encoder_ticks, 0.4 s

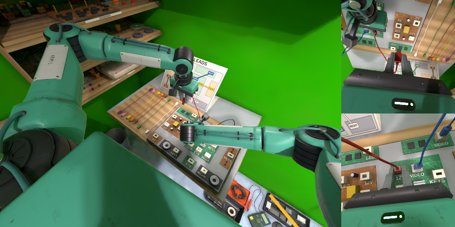R joints 77 -5 -115 90 35 -84 -62, 551 124 73, 67 -8 -74, -11 -99 0, 18. L joints 100 53 -103 118 84 -78 60, 543 233 265, 18 -2 -98, 11 99 0, 17. Torso joints 760. Base. Head 32 50. Camera 121 43 706, 54 34 -77, 53 -85 0
2921,1992,737,3075,2449,1093,1347,18,3182,2648,878,3391,2999,1165,2730,17,760,0,0,2048,2413,2614

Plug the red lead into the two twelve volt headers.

2922,1992,739,3079,2451,1090,1347,30,3182,2648,878,3391,2999,1165,2730,0,760,0,0,2048,2413,2613
